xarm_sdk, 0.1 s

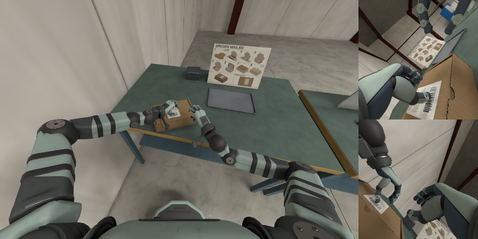R 550 -62 1015, 77 36 -53, 48 22 85, 25, tips 13 20 104, 17 58 105, 3 58 105, -10 59 102. L 628 25 962, 45 -34 -83, -66 50 -56, 32, tips 12 -16 105, 17 -61 106, 3 -61 105, -10 -61 102. Base. Head 0 50. Camera 132 0 1470, 64 0 -77, 0 -100 0
right.set_servo_cartesian([549.7, -61.8, 1015.1, 121.9, -0.1, 114.9])
right.set_gripper_position(266)
right.move_thumb(12.6, 20.5, 104.1)
right.move_index(17.5, 58.1, 105.1)
right.move_middle(3.3, 58.4, 104.9)
right.move_ring(-10.1, 58.6, 102.3)
left.set_servo_cartesian([627.7, 25.4, 962.1, -145.8, 0.0, -126.8])
left.set_gripper_position(340)
left.move_thumb(12.2, -16.0, 104.6)
left.move_index(17.4, -60.6, 105.8)
left.move_middle(3.3, -61.0, 105.0)
left.move_ring(-10.4, -61.5, 102.4)
base.move(0.0, 0.0, 0.0)
head.move(0.1, 50.0)

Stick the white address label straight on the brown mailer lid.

right.set_servo_cartesian([551.4, -85.3, 1025.1, 122.0, -0.2, 116.4])
right.set_gripper_position(476)
right.move_thumb(12.6, 8.5, 104.1)
right.move_index(17.5, 70.1, 105.1)
right.move_middle(3.3, 69.4, 104.9)
right.move_ring(-10.1, 69.6, 102.3)
left.set_servo_cartesian([615.4, 42.6, 993.1, -145.6, 0.1, -126.8])
left.set_gripper_position(492)
left.move_thumb(12.0, -5.5, 104.5)
left.move_index(17.4, -66.7, 104.9)
left.move_middle(3.3, -67.0, 105.0)
left.move_ring(-10.4, -67.5, 102.4)
head.move(0.0, 49.9)
